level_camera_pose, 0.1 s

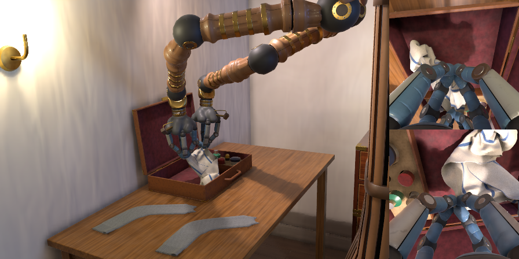R 21 543 1849, -7 99 -8, -99 -8 -15, 0, tips 0 -6 177, 10 6 178, -1 14 171, -16 1 175. L -73 544 1725, 6 99 9, -99 7 -15, 0, tips 0 9 179, 9 -1 179, 1 -12 179, -13 -1 179. Base. Camera 1484, -1 25 97, 100 5 0
R505636712493599492401492485000t500500500i500500500m500500500r500500500 L482636681506599509401507485000t500500500i500500500m500500500r500500500 B500500500

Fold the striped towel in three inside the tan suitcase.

R507627711494599492402493484000t500521485i465494473m502483489r528499481 L484627679506599509402508484000t500474482i463501472m499536472r537500472
